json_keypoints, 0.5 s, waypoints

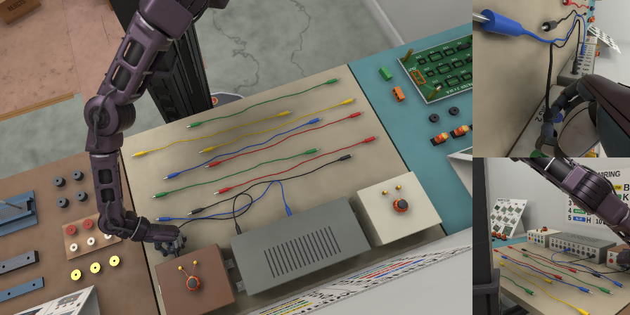R 81 -620 34, 45 -61 -65, 80 60 -1, 2, tips 16 28 90, 16 47 92, 6 37 53, -8 36 47, -18 35 43. Base. Camera 299 -654 965, -12 34 -93, 98 21 -5
{"arm": {"points": [26.5, -547.2, 112.4, 71.8, -626.7, 34.0, 89.4, -613.4, 33.7], "thumb": [15.9, 27.7, 90.5], "index": [15.9, 47.5, 92.1], "middle": [5.6, 37.4, 52.9], "ring": [-8.3, 36.1, 47.3], "little": [-18.0, 35.0, 42.9]}, "base": [0.0, 0.0, 0.000]}

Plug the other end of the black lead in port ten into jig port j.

{"arm": {"points": [32.0, -554.6, 111.3, 78.2, -633.5, 33.0, 94.1, -621.4, 32.8], "thumb": [16.9, 45.7, 80.2], "index": [19.1, 32.5, 81.4], "ring": [-8.3, 36.3, 47.1], "little": [-17.8, 35.4, 42.6]}, "base": [0.2, 0.1, 0.000]}
